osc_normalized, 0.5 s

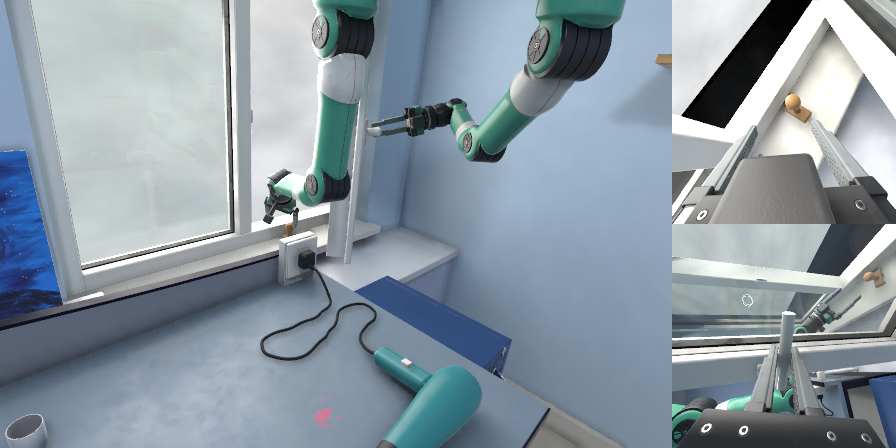R 326 173 437, -43 87 -26, 7 -25 -96, 17. L 308 454 111, 63 26 -73, 12 -96 -24, 80. Base. Camera -799 -34 587, 90 24 -37, 29 -95 8

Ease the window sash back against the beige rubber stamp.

[0.000, 0.000, 0.000, 0.000, 0.000, 0.000, 0.76, -0.171, 0.067, 0.026, 0.392, 0.120, -0.236, -0.99, 0.000, 0.000, 0.000]
